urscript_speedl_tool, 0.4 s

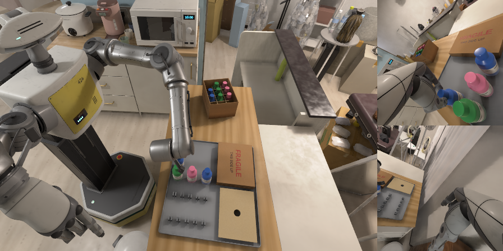R -239 470 115, 0 100 0, 88 0 -48, 71, tips 9 -10 133, 17 108 136, 6 47 81, -11 43 72. L -44 786 459, -16 98 12, -60 0 -80, 10, tips 15 -31 134, 17 -67 136, 7 -47 70, -11 -45 61. Base. Camera 900, 0 78 62, 100 0 0

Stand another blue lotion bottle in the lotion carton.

speedl(in_tool([0.000, 0.000, 0.000, 0.00, 0.00, 0.00]), a=5) # right
rq_move(78) # right
set_thumb([0.000, 0.000, 0.000]) # right
set_index([0.000, 0.000, 0.000]) # right
set_middle([0.000, 0.000, 0.000]) # right
set_ring([0.000, 0.000, 0.000]) # right
speedl(in_tool([-0.004, 0.000, -0.017, 0.00, 0.00, 0.00]), a=5) # left
rq_move(255) # left
set_thumb([-0.002, 0.001, 0.000]) # left
set_index([0.000, 0.000, 0.000]) # left
set_middle([0.000, -0.003, -0.003]) # left
set_ring([0.000, 0.000, 0.000]) # left
set_base([0.000, 0.000, 0.000])
